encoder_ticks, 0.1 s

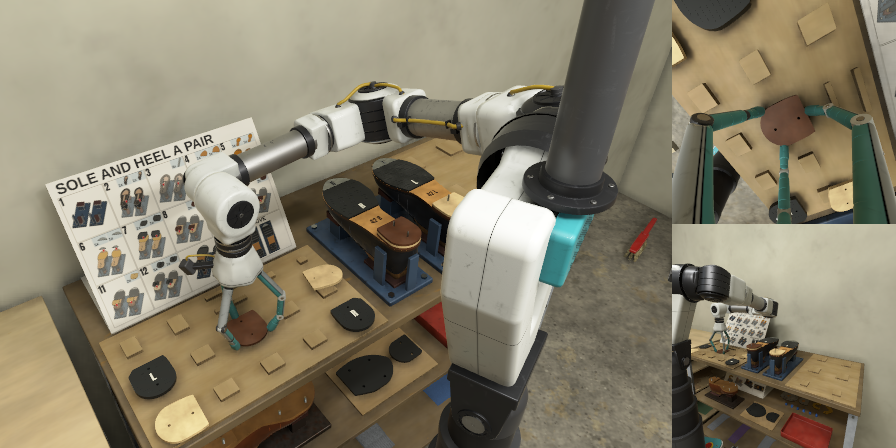R joints 73 24 -86 97 -108 88 -28, 448 19 22, 0 0 -100, 19 -98 0, 69, tips 0 -39 199, 36 21 199, -36 21 199. Torso joints 365. Base. Camera -67 510 823, 42 -66 -62, -84 -54 0
2877,2321,1064,3155,819,3049,1729,69,0,-39,199,36,21,199,-36,21,199,365,0,0,2048

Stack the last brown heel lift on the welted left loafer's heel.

2882,2325,1067,3163,825,3055,1731,54,0,-22,195,12,7,193,-13,7,194,365,0,0,2048
